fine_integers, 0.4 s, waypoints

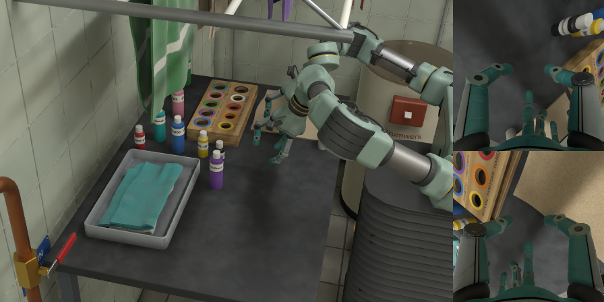R 534 -78 63, 42 -1 -91, -91 1 -42, 60, tips 0 -38 147, 33 19 147, -33 19 147. L 535 68 63, 43 -1 -90, 90 -1 43, 60, tips 0 38 147, 33 -19 147, -33 -19 147. Base. Camera 334 1449 1027, 18 -80 -57, -97 -24 3
53416,-7755,6289,-19737,19891,-4443,6022,0,-3803,14708,3308,1891,14714,-3309,1907,14679,53518,6775,6267,19852,19671,4369,6011,0,3833,14681,3308,-1898,14720,-3269,-1877,14722,0,0,0

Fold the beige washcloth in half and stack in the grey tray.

53360,-7995,6309,-19708,19888,-4418,6045,0,-3790,14706,3239,1843,14707,-3330,1908,14677,53469,6577,6317,19873,19665,4405,6032,0,3788,14678,3329,-1899,14718,-3275,-1892,14717,-81,-615,-2
